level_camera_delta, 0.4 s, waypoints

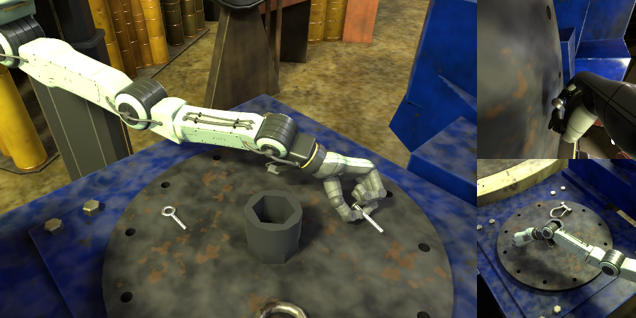R 250 618 561, 40 67 -62, 84 0 54, 0, tips 22 43 128, 25 67 130, 8 52 86, -14 48 76. Camera 634, -2 63 78, 100 3 0

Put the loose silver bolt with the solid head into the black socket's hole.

R500467500500500500501t500503499i501495498m500500493r500501495
